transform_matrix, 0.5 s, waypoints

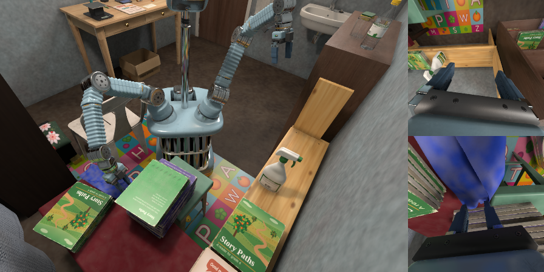R 555 -331 521, 24 34 -91, -82 58 0, 37. L 206 452 1010, 29 17 -94, -50 87 0, 94. Camera 1108 -85 1476, -66 14 -73, 13 99 7
right matrix: -0.522 -0.818 0.244 0.555 -0.744 0.576 0.339 -0.331 -0.418 -0.005 -0.908 0.521; gripper: 0.037
left matrix: -0.815 -0.499 0.294 0.206 -0.469 0.866 0.171 0.452 -0.340 0.002 -0.940 1.010; gripper: 0.094

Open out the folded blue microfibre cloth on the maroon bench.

right matrix: -0.559 -0.816 0.147 0.519 -0.788 0.578 0.212 -0.377 -0.258 0.002 -0.966 0.601; gripper: 0.034
